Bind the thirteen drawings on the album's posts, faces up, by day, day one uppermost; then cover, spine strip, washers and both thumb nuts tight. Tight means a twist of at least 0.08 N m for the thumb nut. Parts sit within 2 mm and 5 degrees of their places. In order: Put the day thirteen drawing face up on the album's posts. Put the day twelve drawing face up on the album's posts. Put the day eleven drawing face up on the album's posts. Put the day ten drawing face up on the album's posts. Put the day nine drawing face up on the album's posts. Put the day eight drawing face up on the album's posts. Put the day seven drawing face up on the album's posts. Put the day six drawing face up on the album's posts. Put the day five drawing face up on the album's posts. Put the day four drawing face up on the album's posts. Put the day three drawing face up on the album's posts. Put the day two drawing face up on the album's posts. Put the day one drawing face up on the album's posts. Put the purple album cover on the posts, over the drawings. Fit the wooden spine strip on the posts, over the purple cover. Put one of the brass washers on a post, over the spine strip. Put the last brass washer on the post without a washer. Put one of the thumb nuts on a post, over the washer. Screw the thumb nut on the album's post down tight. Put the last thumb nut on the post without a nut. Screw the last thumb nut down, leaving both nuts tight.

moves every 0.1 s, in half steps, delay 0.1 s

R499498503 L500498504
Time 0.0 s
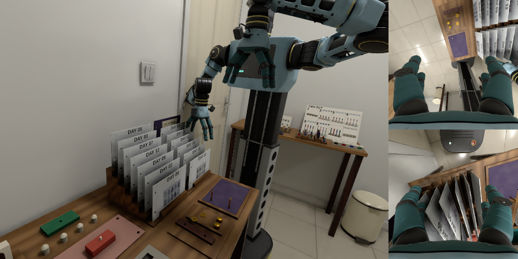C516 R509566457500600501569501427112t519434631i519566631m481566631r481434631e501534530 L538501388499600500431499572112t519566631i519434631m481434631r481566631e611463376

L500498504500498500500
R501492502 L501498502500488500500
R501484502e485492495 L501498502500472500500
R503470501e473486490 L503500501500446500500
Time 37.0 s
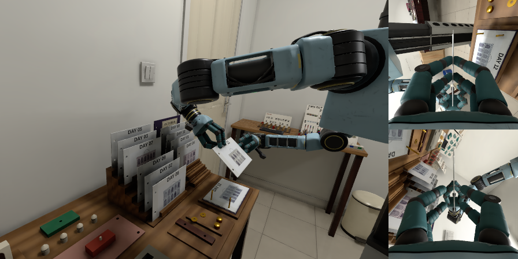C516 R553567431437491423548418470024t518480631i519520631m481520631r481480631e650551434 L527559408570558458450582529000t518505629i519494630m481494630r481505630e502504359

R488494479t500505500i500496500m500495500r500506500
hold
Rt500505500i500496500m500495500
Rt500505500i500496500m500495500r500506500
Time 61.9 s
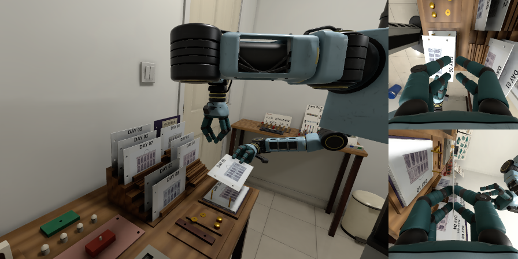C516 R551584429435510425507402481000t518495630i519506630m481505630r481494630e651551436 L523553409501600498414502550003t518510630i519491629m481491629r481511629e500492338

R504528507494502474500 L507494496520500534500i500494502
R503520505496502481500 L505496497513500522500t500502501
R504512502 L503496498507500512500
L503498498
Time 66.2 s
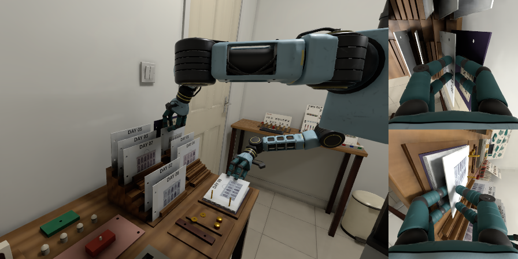C516 R550602428443548433469412464008t518488630i519512631m481511630r481488631e649549440 L478556443466592518421461547001t519508632i519491631m481490631r481509631e500494356

R521482525501498513500 L497470502482500469500t500493496i500510495m500509495r500491495
R518468515498496524500 L496452505477500460500t500481488i500528482m500527483r500474482
R516454511497494534500i500501500m500501500r500499500 L494434506475500457500t500471480i500541467m500540467r500462467
R513440511497492546500t500499500i500502500m500502500 L497414506480500463500t500470478i500542462m500541463r500460463
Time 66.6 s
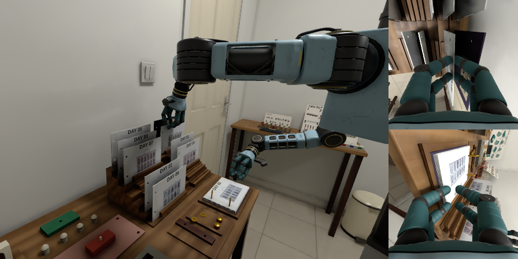C516 R553600432441545433474411463008t518488630i519512631m481511630r481488631e653549442 L477553443478597511416476549000t519505630i519492630m481492630r481505630e501493361

R513430511497490553500t500493501i500507501m500508501r500493501 L500402504486500473500t500471479i500541463m500541464r500461465
R513422511497490558500t500492501i500508501r500492501 L504400502m500540464
R515420510495490559500 L506406499496500493500
R517418509496490560500i500504500r500496500 L514426492494500494500t500472480i500541463
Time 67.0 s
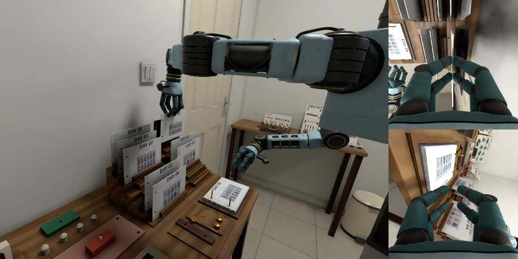C516 R554590434435528429499407464017t518483631i519516631m481517631r481484631e656550441 L477539444495600502414495550000t519504630i519493630m481493630r481504630e503488369

R514418508496490560500m500502500 L525452483491500489500
R511424507496490556500 L544484469486500480500
R509432507495490551500 L564514455482500469500
R508446505497492541500 L587542439475500457500e493524483
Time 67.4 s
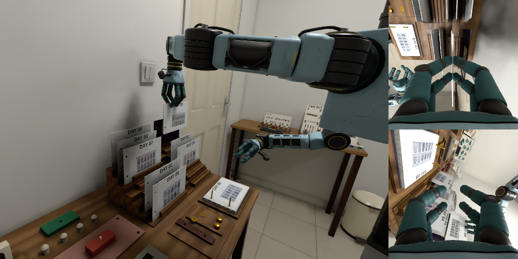C516 R556577435434507425529410466024t518480631i519520631m481520631r481480631e656551439 L480530442501600498414501551000t519504630i519493630m481493630r481504630e503485370

R506460503496494533500 L604560425470500448500e491532477
R505474501 L613570417466500443500
R504484500 L618574412464500440500
L620576413463500438500
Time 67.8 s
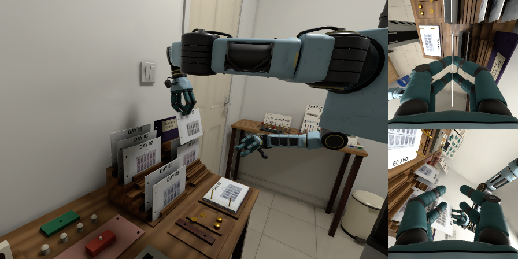C516 R557570436437493423547417469024t518480631i519520631m481520631r481480631e654551439 L494538432524596485417528548000t519504630i519493630m481493630r481504630e502489366

L619578414463500438500
R502498499501500502500 L616578418464500440500
L610576423467500445500
L596564434472500452500
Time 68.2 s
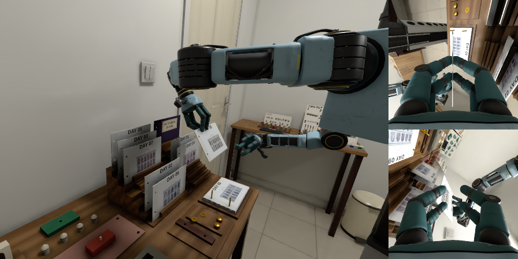C516 R557569436437491423548418470024t518480631i519520631m481520631r481480631e653551439 L513550418552579468432561540000t519504630i519493630m481493630r481504630e501498361

L577552445478500462500
L552534462485500474500
L531522477491500484500
L516510488
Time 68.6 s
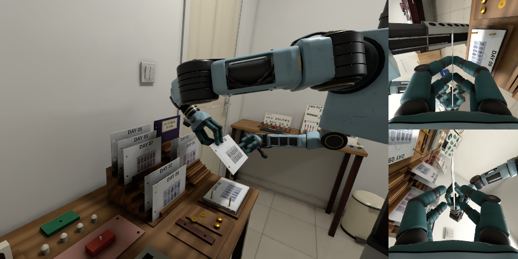C516 R557569436437492423548418469024t518480631i519520631m481520631r481480631e653551439 L525558410568561459447579531000t519504630i519493630m481493630r481504630e502505359

L509504495
hold
R503498498
hold
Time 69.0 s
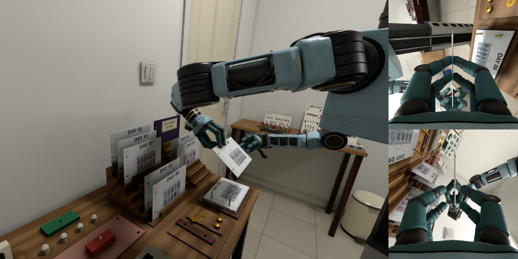C516 R557569436437492423548418469024t518480631i519520631m481520631r481480631e653551439 L527560408570558458450581530000t519504630i519493630m481493630r481504630e503506359

hold
R498498492
R491496484
R481492472
R475488461
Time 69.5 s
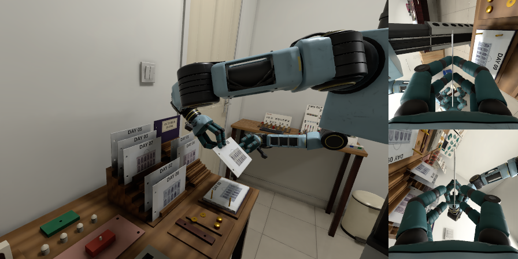C516 R556568435437491423549418470024t518480631i519520631m481520631r481480631e653551438 L527560408570558458450581530000t519504630i519493630m481493630r481504630e503506359

R472486456e487500489
R473486458498500501500e487500489
R479490468
R488494479t500505500i500495500m500495500r500505500 Lt500473481i500542462m500540463
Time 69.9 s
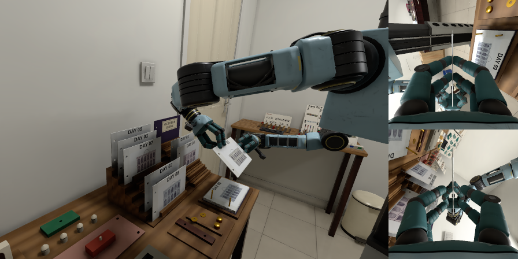C516 R552567429437491423549418470024t518480631i519520631m481520631r481480631e652551436 L527560408570558458450581530000t519504630i519493630m481493630r481504630e503506359

R497498490500500500500
Rt500505500i500495500m500495500r500505500
Rt500505500i500495500m500495500r500505500
Rt500505500i500495500m500495500r500505500
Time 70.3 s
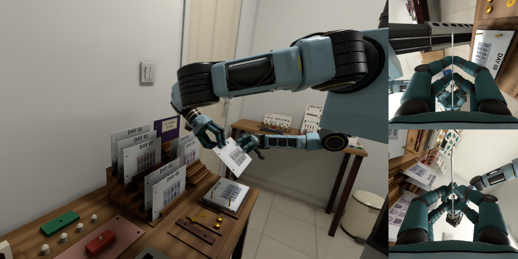C516 R550566427437491423549418470015t518485631i519516631m481516631r481484631e651551435 L527560408570558458450581530000t519504630i519493630m481493630r481504630e503506359

R502498499t500505500i500495500m500495500r500505500
Rt500505500i500495500m500495500r500505500
Rt500505500i500495500m500495500r500505500
Rt500505500i500495500m500495500r500505500
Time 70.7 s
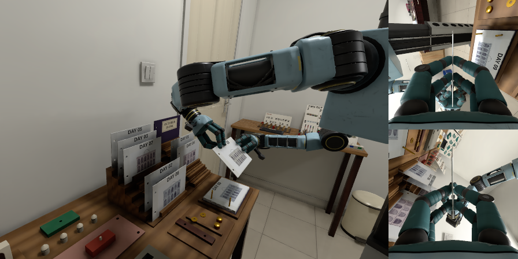C516 R550566427437491423549418470003t518491631i519510631m481510631r481490631e651551435 L527560408570558458450581530000t519504630i519493630m481493630r481504630e503506359

Rt500501500i500495500m500495500r500505500
Rt500512494i500482491m500482491r500517491
Rt500523485i500467476m500467476r500533476
Rt500531476i500459461m500459461r500542461
Rt500529478i500460463m500460463r500540463
L500498500t500479487i500534474m500533475r500468476
L496492505t500492496i500513493m500513493r500488493
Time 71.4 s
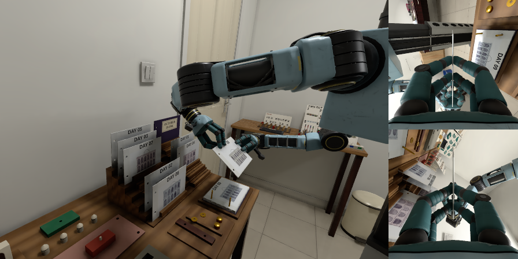C516 R550566427437491423549418470000t518495630i519506630m481505630r481494630e651551435 L527560408570558458450581530000t519504630i519493630m481493630r481504630e503506359

L489484509t500501500i500499500m500499500r500501500
R504500500 L482478513499500503500t500503500i500497500m500497500r500503500
R506504499499500498500 L476474514504500507500t500505500i500495500m500496500r500505500
R504510500498500492500 L479474512510500517500t500512500i500489500m500488500r500512500
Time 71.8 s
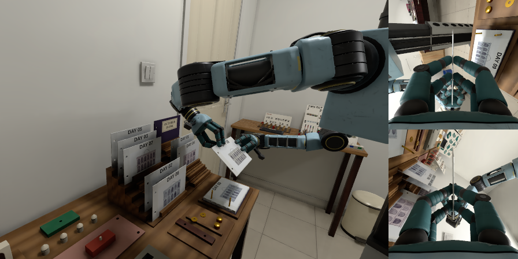C516 R550566427437491423549418470000t518495630i519506630m481505630r481495630e651551435 L526558409570558458450581530000t519507630i519491631m481491630r481507630e503506360

R504516502496500486500 L487478505517500529500m500491501
R505524504494500478500 L496482500525500543500t500508501i500493501r500509501
R506534506493502472500 L502486496533500555500
R506542506491504466500 L508486493537500562500
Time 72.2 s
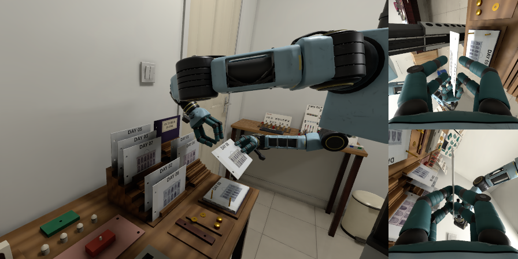C516 R550568427437493423544415472000t518495630i519506630m481505630r481494630e651551436 L522555411561569462440572535020t519518630i519482631m481482631r481517630e501502357

R507546508489504462500 L509486492541500566500t500496500i500505500m500504500r500496500
R505548509487504459500 L508488490542500568500t500492498i500513496m500512496r500488496
R506550510489504458500t500528480 L510488489543500570500t500496500i500505500m500504500r500496500
R506552510489504458500 L510490489542500568500t500490496i500516493m500516494r500484494
